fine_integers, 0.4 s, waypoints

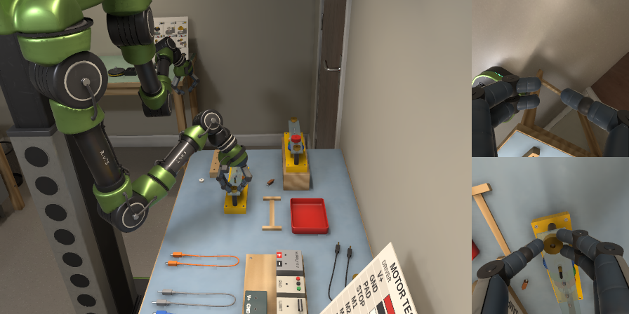R 376 65 98, -1 0 -100, -99 14 1, 17, tips 0 -16 145, 12 16 146, -12 19 146. L 100 759 142, 0 0 -100, 85 53 0, 22, tips 0 20 130, 12 -19 130, -12 -19 131. Base. Camera 500 -1005 851, -9 85 -51, 100 7 -5
37628,6465,9810,20545,-23739,-95,1660,0,-1645,14474,1151,1585,14587,-1152,1866,14628,9993,75894,14171,15245,27447,-39,2192,0,2020,12957,1152,-1861,13024,-1151,-1905,13059,0,0,0

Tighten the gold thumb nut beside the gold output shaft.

37606,6481,9766,20319,-23988,-62,178,0,-1044,14270,1151,1204,14477,-1151,1143,14415,9991,75903,14170,15244,27446,-41,2225,0,2025,12951,1152,-1871,13016,-1151,-1914,13051,0,7,5
